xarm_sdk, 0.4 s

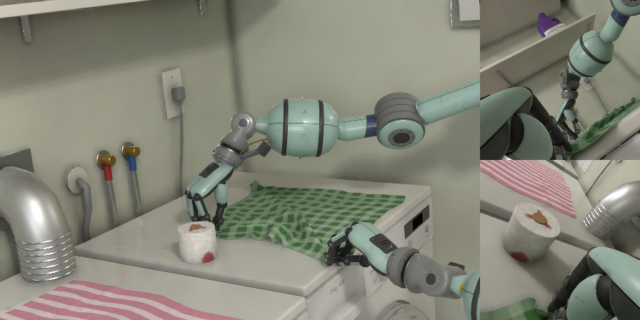R 727 -446 16, 1 0 -100, 95 32 1, 0, tips 15 37 125, 21 49 125, 3 45 125, -12 47 122. L 533 -197 12, 43 -73 -54, -26 47 -84, 0, tips 14 -41 125, 21 -49 125, 5 -49 126, -12 -47 122. Camera 893 966 501, -16 -96 -24, -98 19 -10
right.set_servo_cartesian([726.5, -445.8, 15.8, 179.5, 0.3, 108.6])
right.set_gripper_position(0)
right.move_thumb(14.5, 36.9, 125.1)
right.move_index(20.9, 48.9, 125.2)
right.move_middle(2.8, 45.0, 124.5)
right.move_ring(-12.4, 46.6, 122.1)
left.set_servo_cartesian([533.1, -197.2, 11.6, -122.4, 0.4, -150.0])
left.set_gripper_position(0)
left.move_thumb(13.8, -41.4, 124.8)
left.move_index(21.2, -48.9, 125.2)
left.move_middle(4.9, -49.0, 125.9)
left.move_ring(-12.4, -47.2, 121.8)

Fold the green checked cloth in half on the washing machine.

right.set_servo_cartesian([725.8, -446.8, 37.4, 179.4, 0.2, 108.5])
right.move_thumb(19.6, 75.9, 104.4)
right.move_index(18.3, 27.0, 113.7)
right.move_middle(5.4, 36.0, 118.5)
left.set_servo_cartesian([533.5, -197.4, 11.4, -122.4, 0.3, -150.0])
left.move_thumb(20.1, -78.9, 103.8)
left.move_index(18.2, -26.0, 113.6)
left.move_middle(5.0, -37.7, 119.4)
left.move_ring(-12.5, -47.2, 121.8)
